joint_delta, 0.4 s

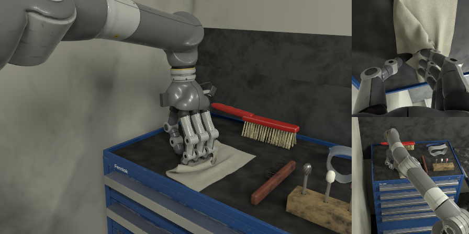R joints 56 74 -48 39 10 97 81, 284 -709 987, -11 3 -99, -96 24 11, 42, tips 0 -33 175, 30 33 178, 0 32 178, -30 32 178. Torso joints 843. Camera -162 -140 1321, 61 -72 -32, -76 -65 1

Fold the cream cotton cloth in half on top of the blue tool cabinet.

R493479509549525460493484t500510498i500494499m500493499r500493499
